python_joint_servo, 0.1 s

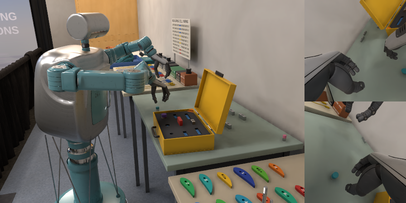R joints 97 -7 -92 95 50 -74 68, 432 180 880, 2 -1 -100, 77 64 0, 35, tips 15 22 124, 21 72 126, 4 72 125. L joints 111 90 -81 139 75 -77 51, 423 334 982, 0 0 -100, -100 0 0, 30, tips 15 -24 124, 21 -69 125, 4 -69 125. Torso joints 212. Base. Camera 684 -1172 1347, -20 92 -33, 98 20 -5
right.servo_j([1.701, -0.126, -1.609, 1.660, 0.880, -1.289, 1.181])
right.gripper.move(0.035)
right.move_thumb(0.015, 0.022, 0.124)
right.move_index(0.021, 0.072, 0.126)
right.move_middle(0.004, 0.072, 0.125)
left.servo_j([1.937, 1.565, -1.422, 2.428, 1.305, -1.350, 0.895])
left.gripper.move(0.030)
left.move_thumb(0.015, -0.024, 0.124)
left.move_index(0.021, -0.069, 0.125)
left.move_middle(0.004, -0.069, 0.125)
torso.move(0.212)
base.move(0.000, 0.000, 0.000)

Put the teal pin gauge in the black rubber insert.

right.servo_j([1.653, -0.184, -1.617, 1.619, 0.849, -1.259, 1.148])
right.move_middle(0.004, 0.073, 0.125)
left.servo_j([1.936, 1.565, -1.423, 2.429, 1.304, -1.348, 0.895])
left.move_thumb(0.015, -0.025, 0.124)
